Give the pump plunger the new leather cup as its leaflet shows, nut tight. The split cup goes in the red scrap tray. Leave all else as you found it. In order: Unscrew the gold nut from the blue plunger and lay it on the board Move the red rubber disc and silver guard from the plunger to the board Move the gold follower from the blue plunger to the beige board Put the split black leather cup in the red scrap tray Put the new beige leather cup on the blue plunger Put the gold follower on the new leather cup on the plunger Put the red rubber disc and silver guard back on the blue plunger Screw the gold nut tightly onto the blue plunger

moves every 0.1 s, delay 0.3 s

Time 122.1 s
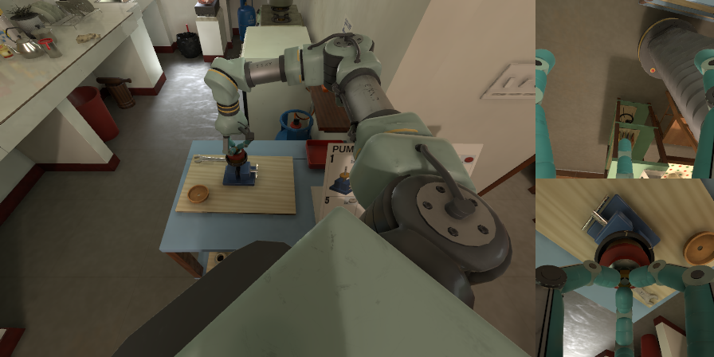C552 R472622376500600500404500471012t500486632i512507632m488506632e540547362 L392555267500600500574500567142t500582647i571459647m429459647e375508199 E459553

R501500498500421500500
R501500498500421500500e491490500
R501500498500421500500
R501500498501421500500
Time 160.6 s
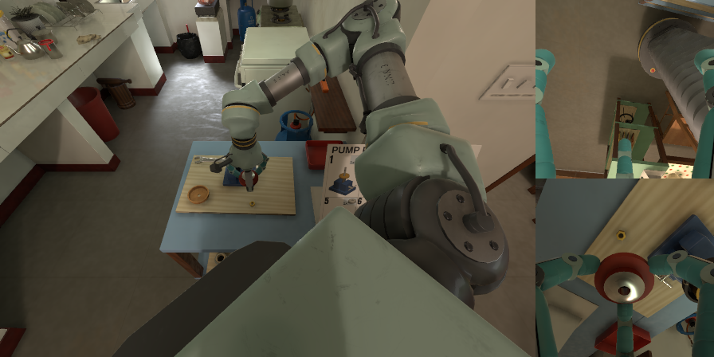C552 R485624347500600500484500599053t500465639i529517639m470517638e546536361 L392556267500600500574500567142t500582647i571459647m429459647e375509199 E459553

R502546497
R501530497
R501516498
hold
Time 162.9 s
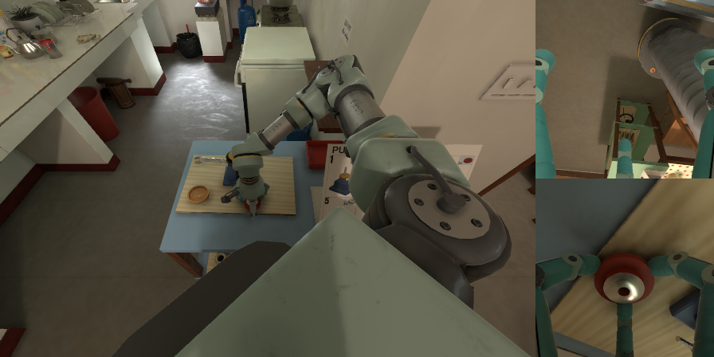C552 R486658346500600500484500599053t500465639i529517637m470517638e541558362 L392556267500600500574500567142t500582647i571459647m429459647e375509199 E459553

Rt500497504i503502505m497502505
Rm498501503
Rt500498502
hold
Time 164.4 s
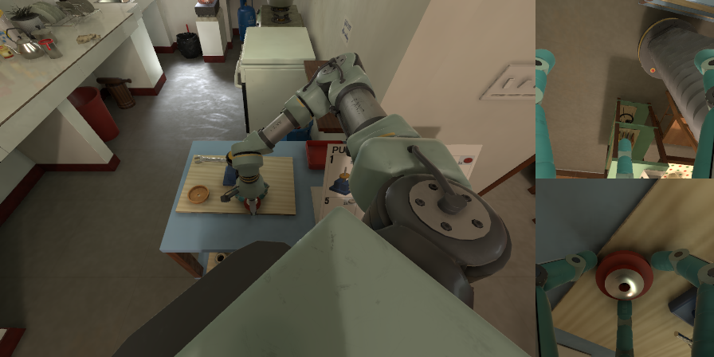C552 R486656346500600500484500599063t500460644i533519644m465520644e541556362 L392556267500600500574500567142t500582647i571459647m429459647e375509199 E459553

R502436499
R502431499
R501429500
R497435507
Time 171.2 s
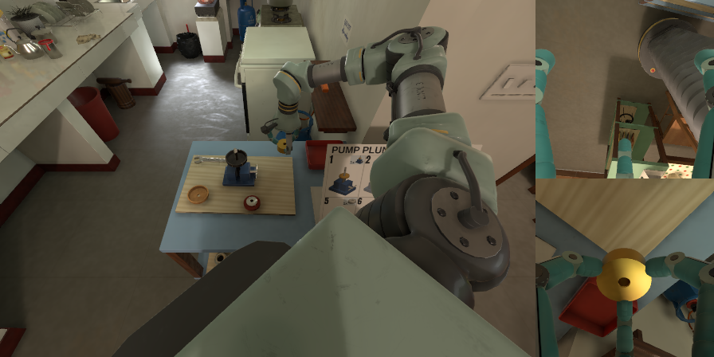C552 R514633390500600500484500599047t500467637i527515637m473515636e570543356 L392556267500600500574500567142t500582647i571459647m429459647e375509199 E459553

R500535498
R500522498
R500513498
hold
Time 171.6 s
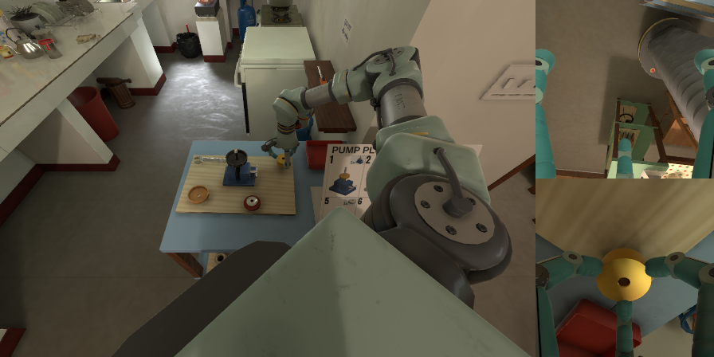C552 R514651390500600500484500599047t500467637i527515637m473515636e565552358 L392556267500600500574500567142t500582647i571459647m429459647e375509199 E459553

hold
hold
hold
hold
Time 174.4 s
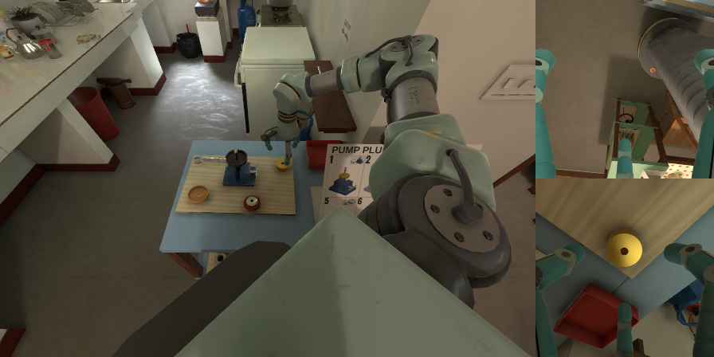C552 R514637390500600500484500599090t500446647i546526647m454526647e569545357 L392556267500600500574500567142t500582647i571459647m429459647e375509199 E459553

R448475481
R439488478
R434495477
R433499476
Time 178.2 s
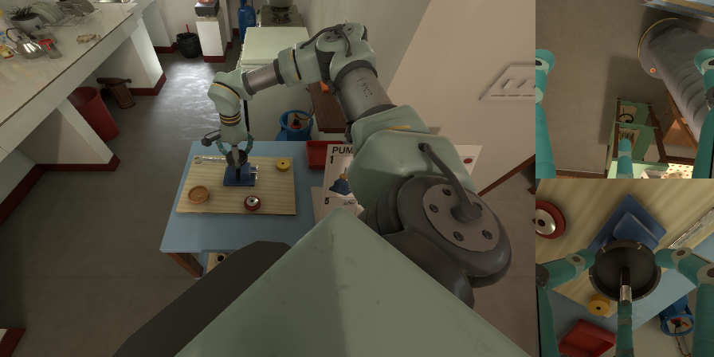C552 R473629376500600500484500599068t500458646i537521646m464521646e537543362 L392556267500600500574500567142t500582647i571459647m429459647e375509199 E459553

R528446505500511500500
R547459510500517499500
R563475513500522500500
R572488516500523500500
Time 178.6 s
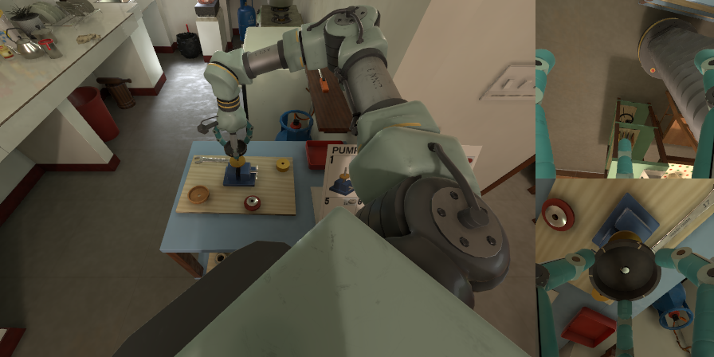C552 R473618376499600500484500599068t500458646i537521646m464521646e539537362 L392556267500600500574500567142t500582647i571459647m429459647e375509199 E459553

R576497517500524500500
R577500517499524500500
R577500518500524499500e556508482
R576499518500524499500
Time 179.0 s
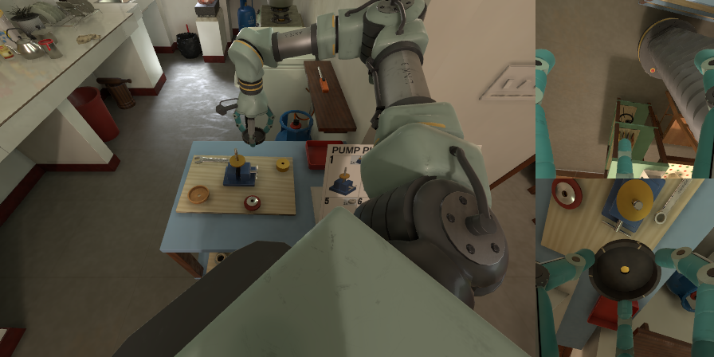C552 R491608381499600500506500600068t500458646i537521646m464521646e555532360 L392556267500600500574500567142t500582647i571459647m429459647e375509199 E459553

R576498518500524499500
R576497518500524500500e547518478
R575497517500524500500
R576498518500524500500
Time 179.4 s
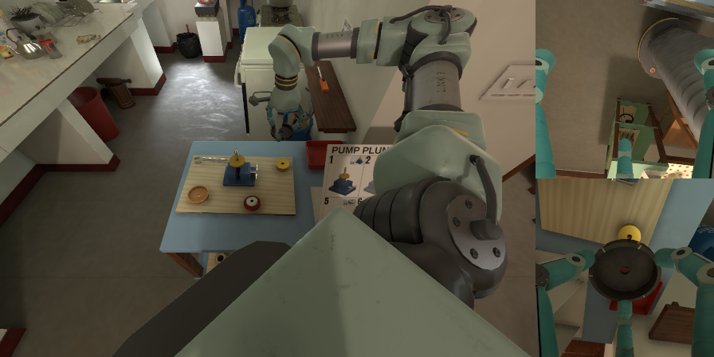C552 R511608386500600500528500596068t500458646i537521646m464521646e573535354 L392556267500600500574500567142t500582647i571459647m429459647e375509199 E459553

R576500518500524499500
R575506519500524499500
R571516518500524499500
R561532515500524499500
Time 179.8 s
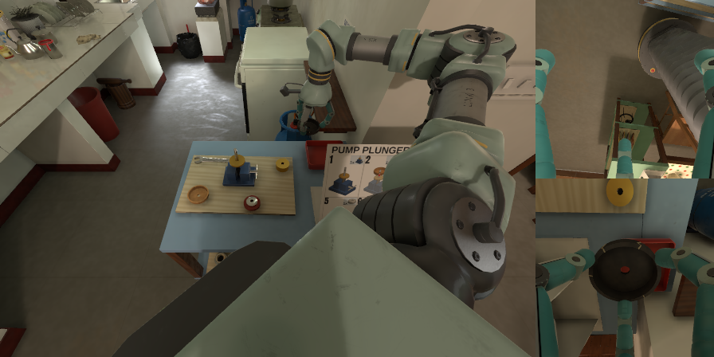C552 R533608392499600500550500586068t500458646i537521646m464521646e588541347 L392556267500600500574500567142t500582647i571459647m429459647e375509199 E459553

R544549509500525499500
R528562505500523499500
R514570502501521499500
R507569500501516500500
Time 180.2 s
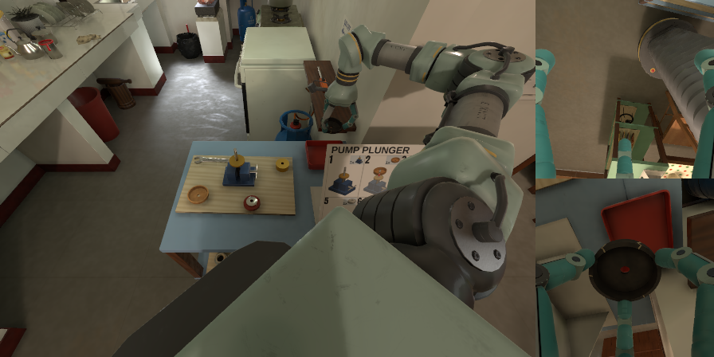C552 R556614399500600499572501569068t500458646i537521646m464521646e596545341 L391556267500600500574500567142t500582647i571459647m429459647e374509199 E459553

R503562498501511500500
R501547497
R501528497
hold
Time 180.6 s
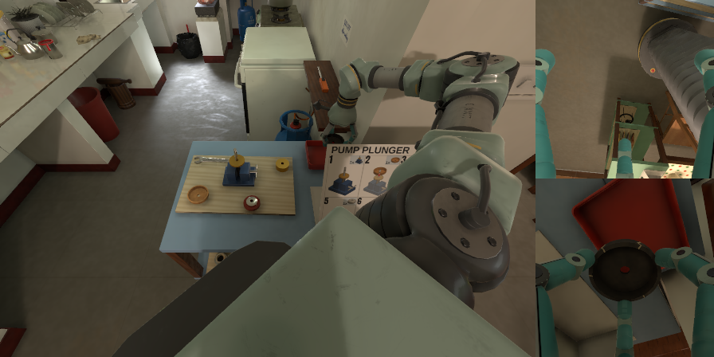C552 R561632400501600499584500554068t500458646i537521646m464521646e594548343 L391556267500600500574500567142t500582647i571459647m429459647e374509199 E459553

R500503498
hold
hold
hold
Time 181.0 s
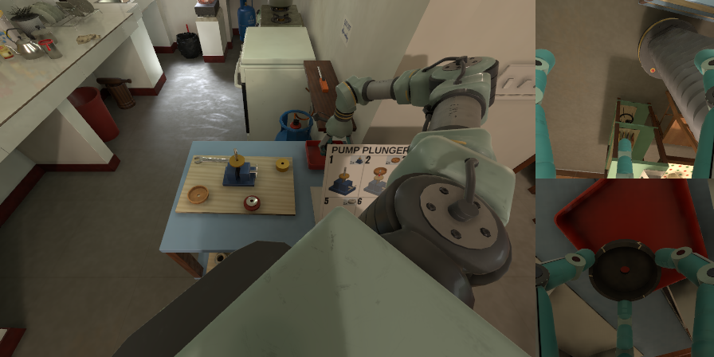C552 R562644400500600500587500549068t500458646i537521646m464521646e591550345 L391556267500600500574500567142t500582647i571459647m429459647e375509199 E459553

hold
hold
R499497498
hold
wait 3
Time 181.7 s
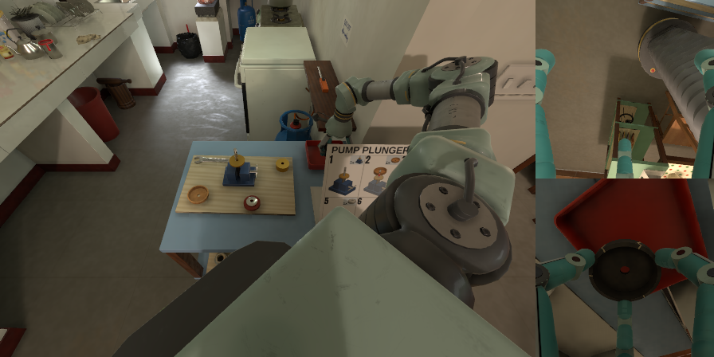C552 R562644400500600500587500549068t500458646i537521646m464521646e591551345 L391556267500600500574500567142t500582647i571459647m429459647e375509199 E459553

R499511504500499500500
R498524508
R498534508
R499536506
R499529502
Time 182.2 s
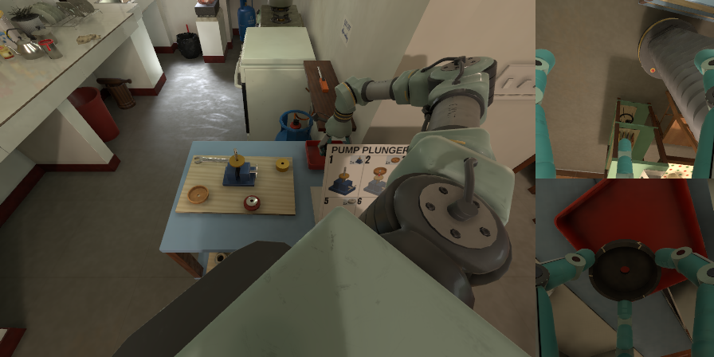C552 R561645400500600500587500550068t500458646i537521646m464521646e591551346 L391556267500600500574500567142t500582647i571459647m429459647e374509199 E459553

R500520500
hold
hold
hold
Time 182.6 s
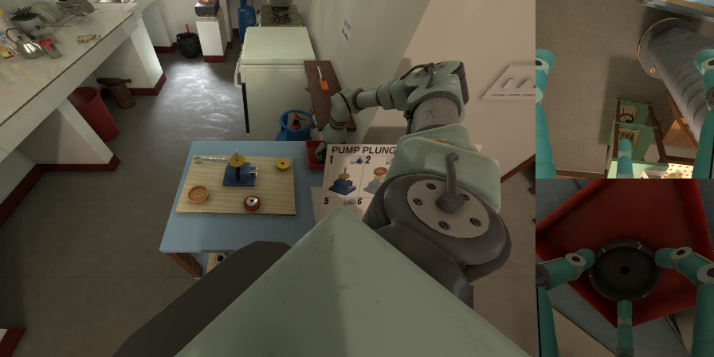C552 R561656402500600499587500550068t500458646i537521646m464521646e584555349 L391556267500600500574500567142t500582647i571459647m429459647e375509199 E459553

R500499498501500500500
hold
hold
hold
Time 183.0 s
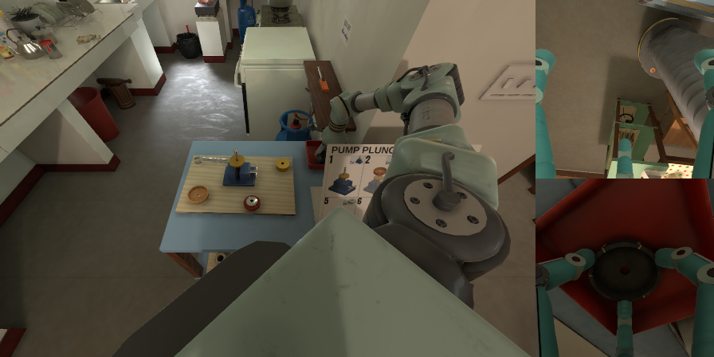C552 R561658403500600500587500550068t500458646i537521646m464521646e583556350 L392556267500600500574500567142t500582647i571459647m429459647e375509199 E459553

Rt500507499i489494498m511495498
Rt500502500i496498500m504498500
Rt500499501i501500501m499500501
Rt500498501i502501501m498501501
Rt500497500i503502500m497502500
Rt500496500i503502500m496502500
Rt500495500i504503500m496503500
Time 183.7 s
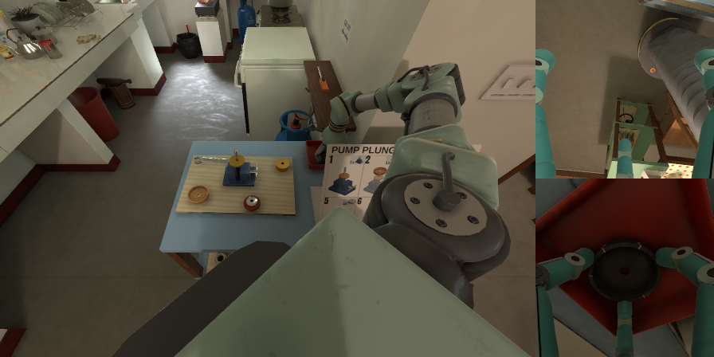C552 R561658403500600500586500550070t500457646i538522646m463521646e583556350 L391556267500600500574500567142t500582647i571459647m429459647e375509199 E459553

Ri503502500m496502500
hold
hold
R500497499t500499500
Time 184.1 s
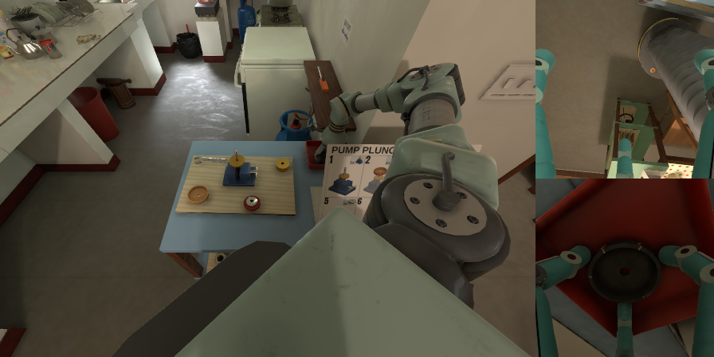C552 R561658402500600500586500550080t500452647i542524647m459524647e583556350 L391556267500600500574500567142t500582647i571459647m429459647e375509199 E459553

R499489499
R499478498
R500461498
R501446498
R501433498
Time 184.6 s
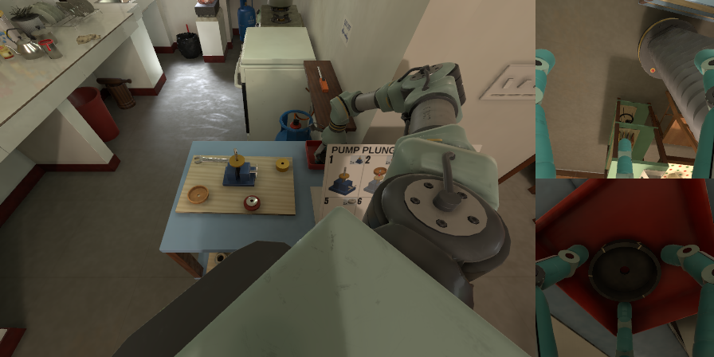C552 R561657402500600500586500550083t500450647i543525647m457525646e583556350 L391556267500600500574500567142t500582647i571459647m429459647e375509199 E459553

R500426497
R499422497
R497422496
R489426494
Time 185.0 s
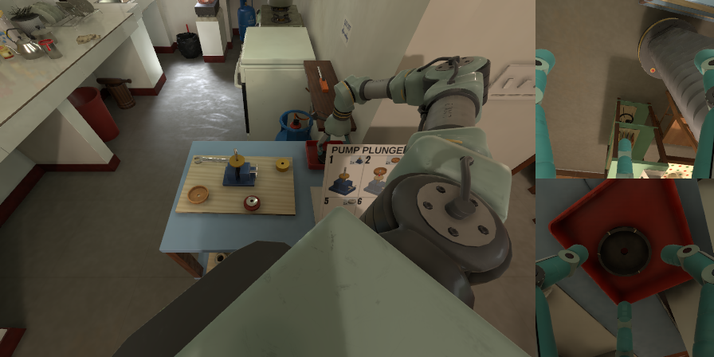C552 R561642402500600501586500550083t500450647i543525647m457525646e589551347 L391556267500600500574500567142t500582647i571459647m429459647e375509199 E459553

R478435490
R461453484
R446472478
R435486475
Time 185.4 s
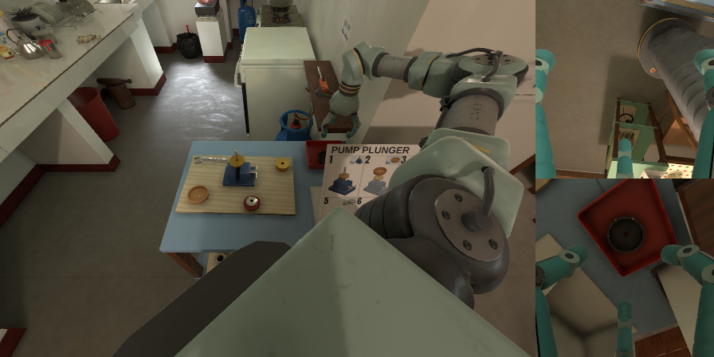C552 R559619402500600501586500550083t500450647i543525647m457525646e596547342 L391556267500600500574500567142t500582647i571459647m429459647e374509199 E459553

R430493473
R428496473
R427498471e462489524
R427499470e459489524
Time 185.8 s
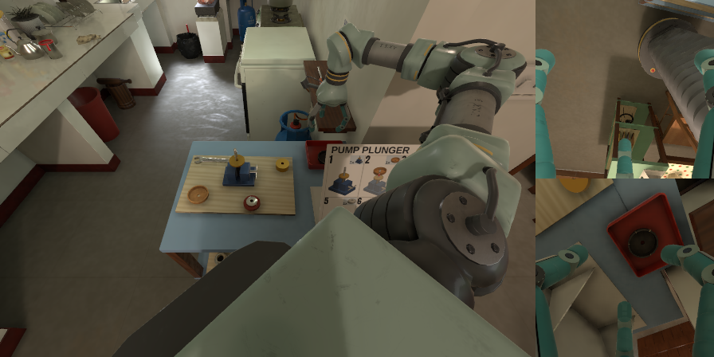C552 R544611396500600501586499550083t500450647i543525647m457525646e593545344 L391556267500600500574500567142t500582647i571459647m429459647e374509199 E459553

R427499469e455489524
R427498469e450491524
R428497469e446491523
R426497469
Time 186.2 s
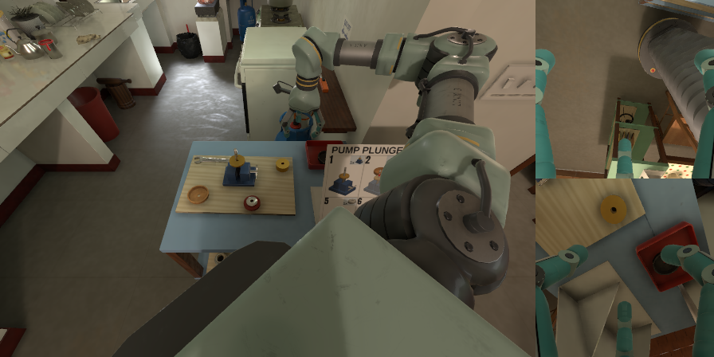C552 R523610388501600501586499550083t500450647i543525647m457525646e584542350 L392556267500600500574500567142t500582647i571459647m429459647e375509199 E459553

R426497469
R425499469
R426500469
R426500470
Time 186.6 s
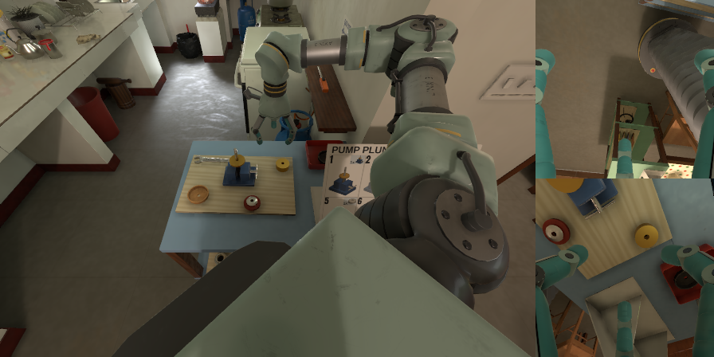C552 R501610379501600501587499550083t500450647i543525647m457525646e569539356 L392556267500600500574500567142t500582647i571459647m429459647e375509199 E459553

R427500470
R427499471
R428500470
R428501471
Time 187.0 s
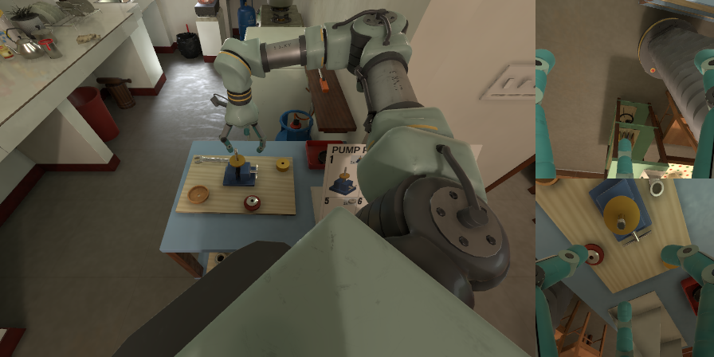C552 R482610371501600500586499550083t500450647i543525647m457525646e550538361 L392556267500600500574500567142t500582647i571459647m429459647e375508199 E459553

R430504472
R434513474
R441524476
R456543481
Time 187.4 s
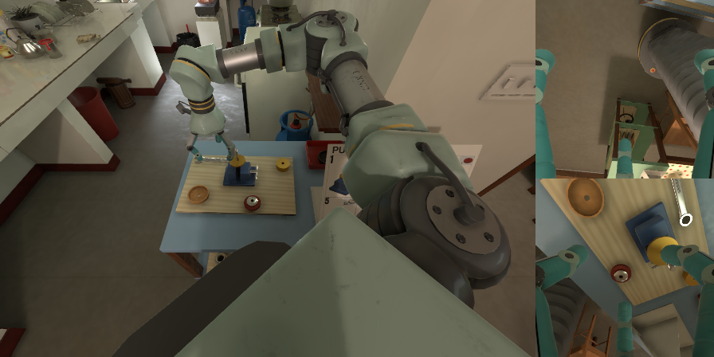C552 R458611362501600500587499550083t500450647i543525647m457525646e530538361 L392556267500600500574500567142t500582647i571459647m429459647e375508199 E459553

R472558486
R486570493
R494574497
R499568499
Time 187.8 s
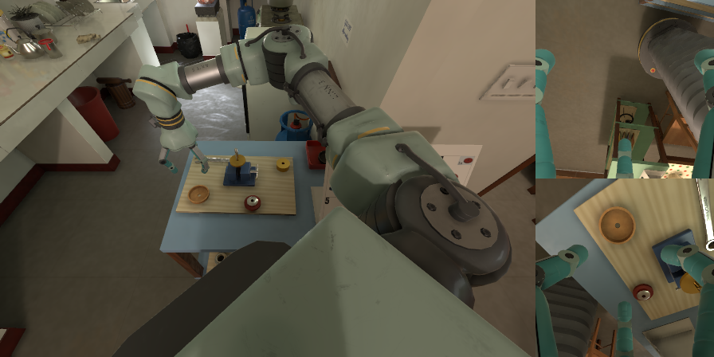C552 R441618355501600500587499550083t500450647i543525647m457525646e511543358 L392556267500600500574500567142t500582647i571459647m429459647e376508199 E459553

R500556499
R501537499
hold
hold
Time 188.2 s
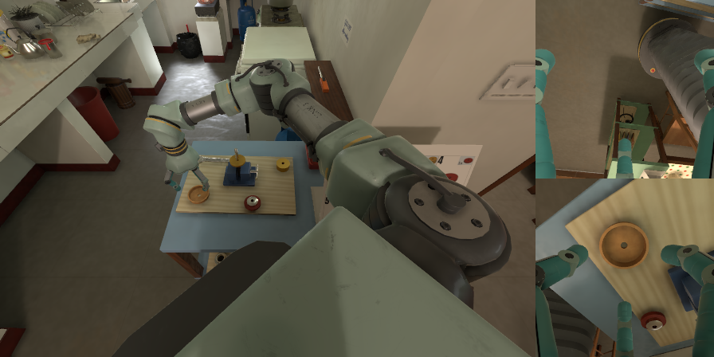C552 R438640354501600500587499550083t500450647i543525647m457525646e505556355 L392556267500600500574500567142t500582647i571459647m429459647e375508199 E459553

hold
hold
hold
hold
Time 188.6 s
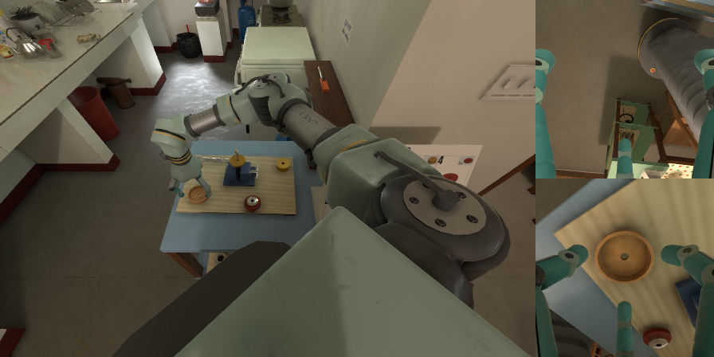C552 R438647354500600500586500550083t500450647i543525647m457525646e504563354 L392556267500600500574500567142t500582647i571459647m429459647e375508199 E459553

hold
R502499500
R503499500
hold
R503499500
R502499500
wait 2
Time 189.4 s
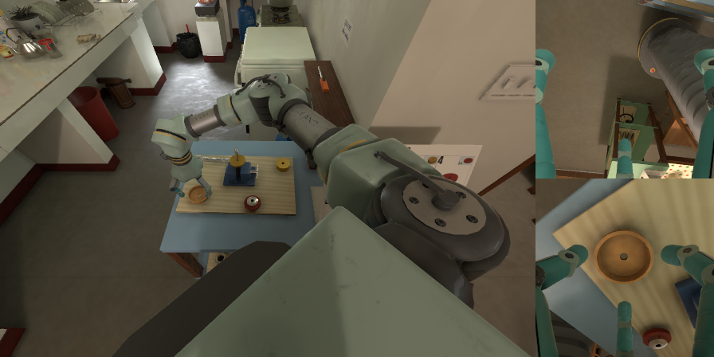C552 R438647354500600500586500550083t500450647i543525647m457525646e504563354 L392556267500600500574500567142t500582647i571459647m429459647e375509199 E459553

R500506500t500496500i504502500m496502500
R498514500
R498521499m497502500
R499522499
R501518499
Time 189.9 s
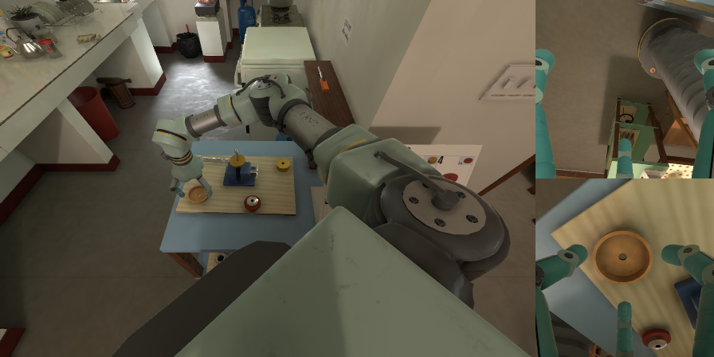C552 R438648354500600500587500550087t500448647i544526647m455525647e504563354 L392556267500600500574500567142t500582647i571459647m429459647e375509199 E459553

R502513499
hold
hold
hold
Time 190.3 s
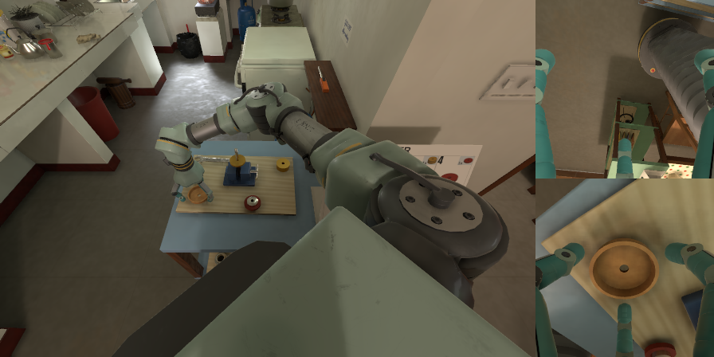C552 R437655354501600500587499550091t500446647i546527647m454527647e502567353 L392556267500600500574500567142t500582647i571459647m429459647e376509199 E459553

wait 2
Rt500508500i493496500m507496500
Rt500512497i490494497m511494497
Rt500512496i490494496m511494496
Rt500510492i490495492m509495492
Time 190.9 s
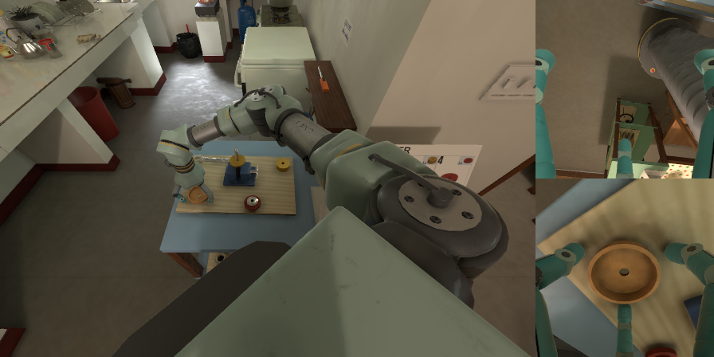C552 R437656354500600500586500550091t500446647i546527647m454527647e502568352 L392556267500600500574500567142t500582647i571459647m429459647e375508199 E459553

Rt500505500i493496500m506496500
Rt500511500i486492500m514492500
Rt500517500i479487498m521488498
Rt500518497i478487495m523488495
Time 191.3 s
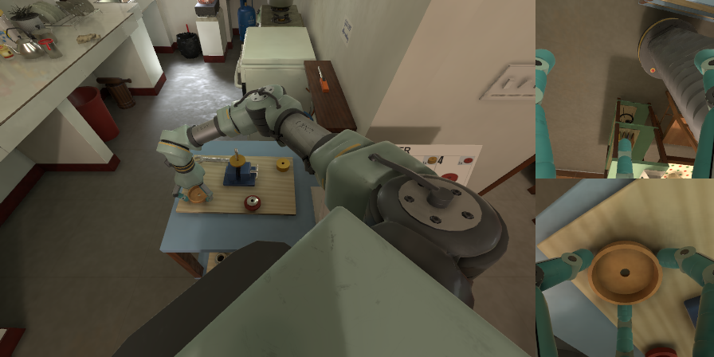C552 R437656354500600500586500550071t500457643i538522643m462522643e502568352 L392556267500600500574500567142t500582647i571459647m429459647e375508199 E459553

R502497499m522488494
R502494499i479487494
R502488499
R502480500
